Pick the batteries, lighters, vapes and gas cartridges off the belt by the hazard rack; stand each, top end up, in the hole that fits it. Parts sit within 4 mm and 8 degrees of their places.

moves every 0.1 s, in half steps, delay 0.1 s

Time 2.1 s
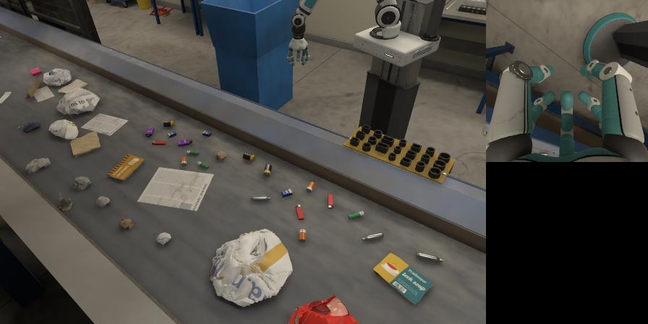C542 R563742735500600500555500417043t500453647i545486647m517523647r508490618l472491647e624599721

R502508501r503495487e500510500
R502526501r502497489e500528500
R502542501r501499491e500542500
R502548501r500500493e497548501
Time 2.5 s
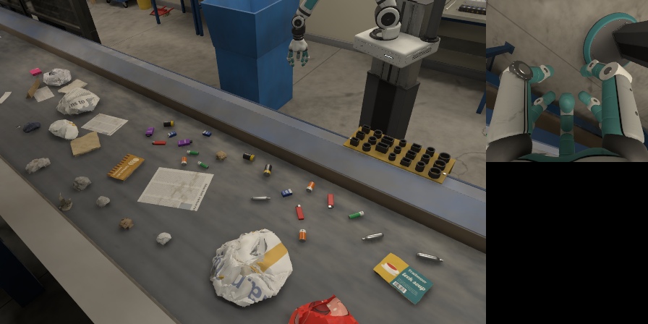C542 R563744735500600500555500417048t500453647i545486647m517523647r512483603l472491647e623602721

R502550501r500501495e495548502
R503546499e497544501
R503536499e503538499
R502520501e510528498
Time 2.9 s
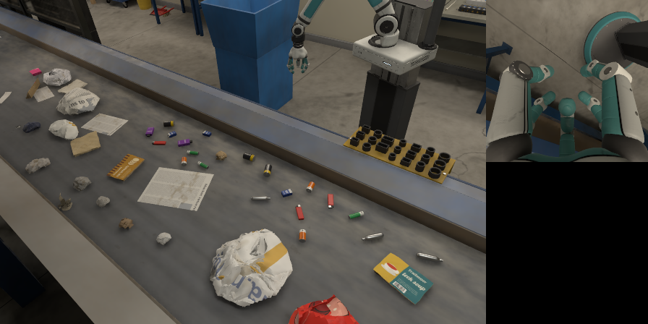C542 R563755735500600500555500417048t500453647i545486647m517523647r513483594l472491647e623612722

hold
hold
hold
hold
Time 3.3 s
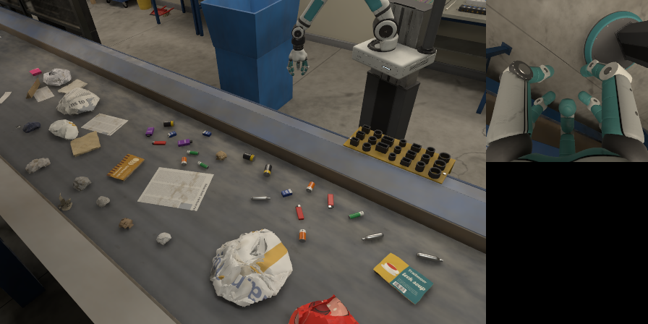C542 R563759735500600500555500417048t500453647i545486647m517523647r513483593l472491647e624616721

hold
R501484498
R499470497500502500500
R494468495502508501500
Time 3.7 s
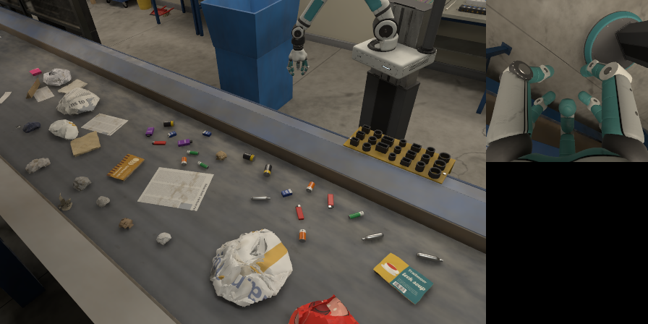C542 R562758735500600500555500417048t500453647i545486647m517523647r513483593l472491647e624615721

R483474490502516501500
R460480477504530500500
R439484466505546498500
R422490454508558497500
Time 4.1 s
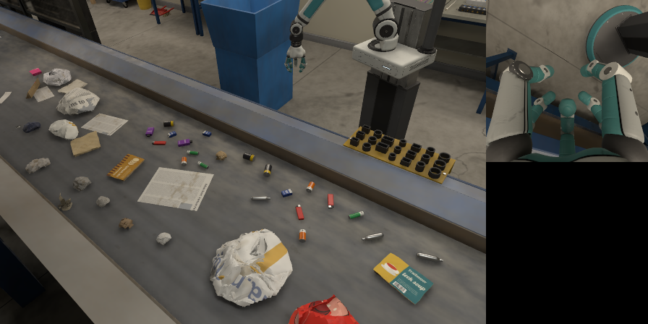C542 R558752732500600502544502410048t500453647i545486647m517523647r513483593l472491647e626614719

R417494447509564495500
R414496439510568493500
R412496433510570493500
R416496429507570494500
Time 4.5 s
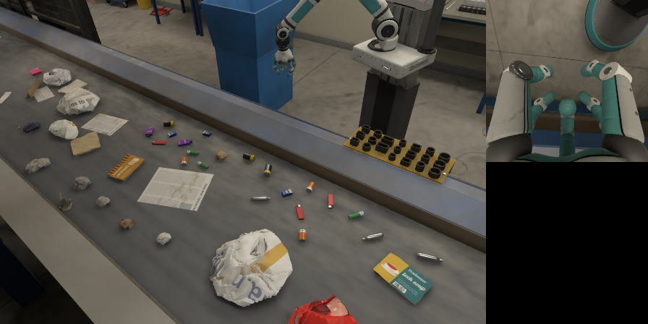C542 R542750723505600507505506400048t500453647i545486647m517523647r513483593l472491647e614622713

R422496430505566494500
R435496440505556494500
R450496451502544495500
R466496463501532498500
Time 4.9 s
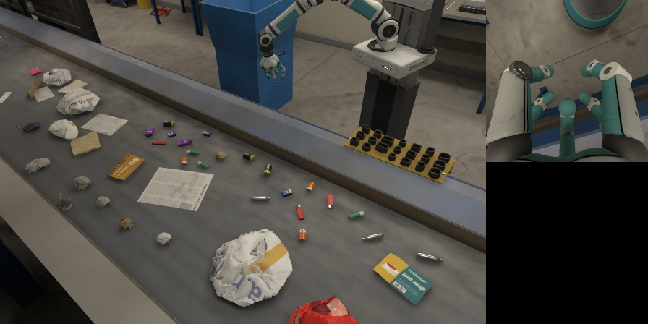C542 R524750707515599508457513411048t500453647i545486647m517523647r513483593l472491647e601637707

R478498475500522500500
R490498489
hold
hold
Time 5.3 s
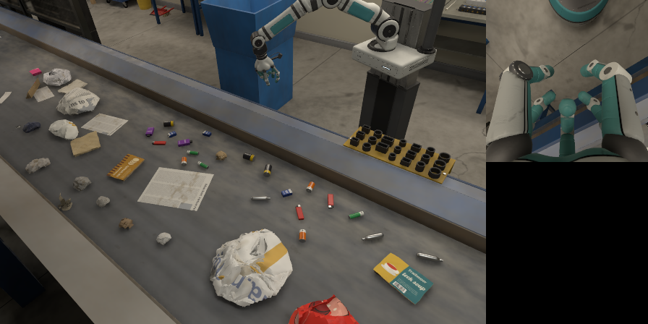C542 R517750700519598505439516422048t500453647i545486647m517523647r513483593l472491647e597643705

R502498501500500500500
hold
hold
hold
B503498501
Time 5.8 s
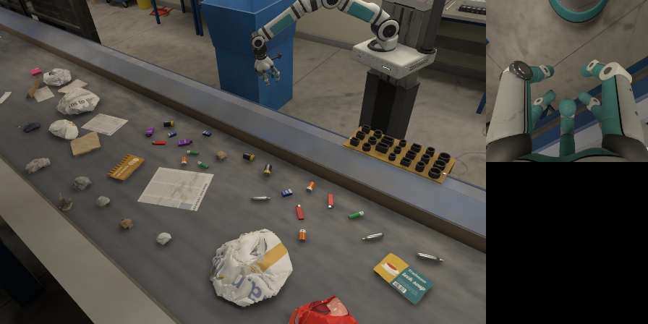C542 R517750700519598505439516422048t500453647i545486647m517523647r513483593l472491647e597643705

B507494502
B512489504
B517485506
B523481507
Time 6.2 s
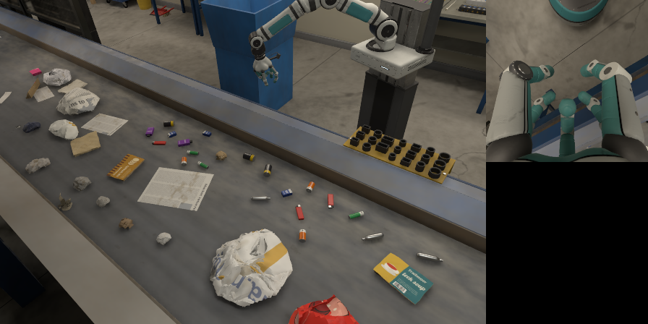C542 R514749699518598506440516422048t500453647i545486647m517523647r513483593l472491647e593643704

B527478508
R502498501 B531474510
B535471512
B540467513
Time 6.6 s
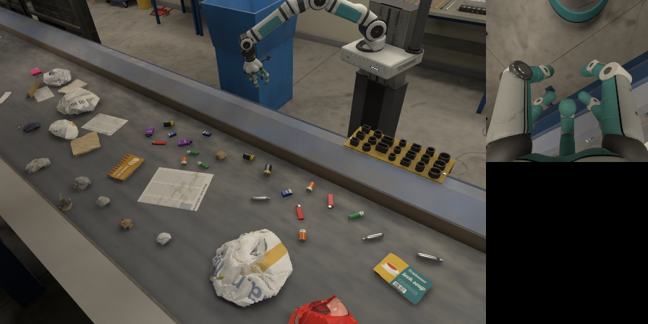C542 R499750697518598506442516420048t500453647i545486647m517523647r513483593l472491647e579643704

B543465513
B546462514
B548460515
B550459516
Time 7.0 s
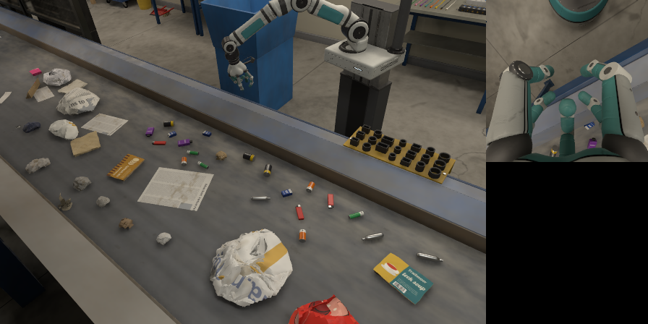C542 R477750691518598507445516418048t500453647i545486647m517523647r513483593l472491647e556643702

B551458517
B553457517
B553456517
B553456517
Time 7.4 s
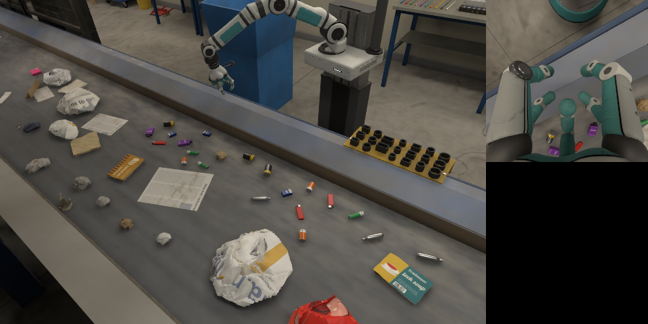C542 R450749684518598508449516415048t500453647i545486647m517523647r513483593l472491647e528643698

B553457517
B552458517
B550459516
B548460515
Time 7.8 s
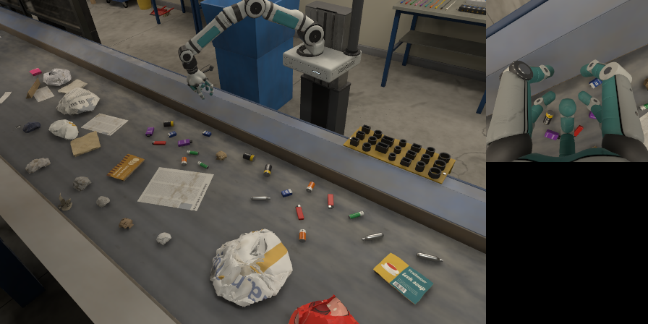C542 R422750674517598508454516413048t500453647i545486647m517523647r513483593l472491647e500643693

B545462514
B542465514
B539468513
B536470512
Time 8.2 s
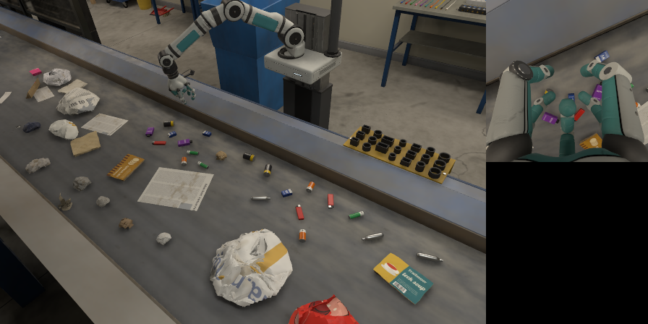C542 R398750666517598509458516411048t500453647i545486647m517523647r513483593l472491647e476643687

B532473510
B527477508
B522482507
B517486506
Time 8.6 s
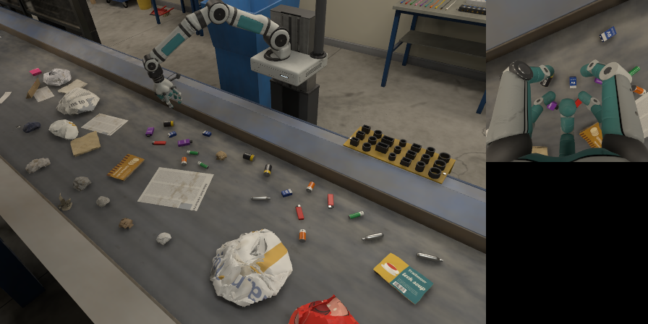C542 R382750658517598510460516410048t500453647i545486647m517523647r513483593l472491647e459643682

B512490504
B507494502
hold
hold
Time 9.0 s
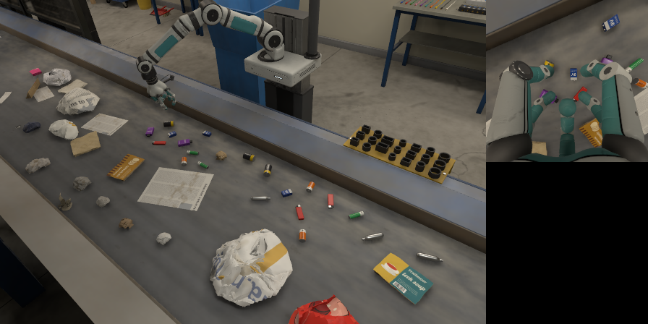C542 R376750655517598510462516409048t500453647i545486647m517523647r513483593l472491647e452643680

hold
hold
hold
hold
